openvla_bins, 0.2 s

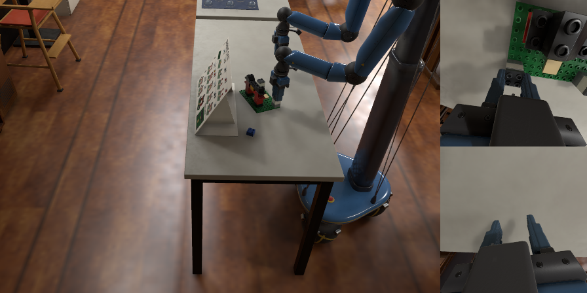R 311 -486 2186, -3 74 67, -26 -66 71, 46. L 272 -241 1969, -4 74 67, -40 -63 67, 31. Base. Camera 1203, 4 -74 -67

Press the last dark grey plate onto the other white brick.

128 128 128 128 128 128 126 128 128 128 128 128 128 0 128 128 128
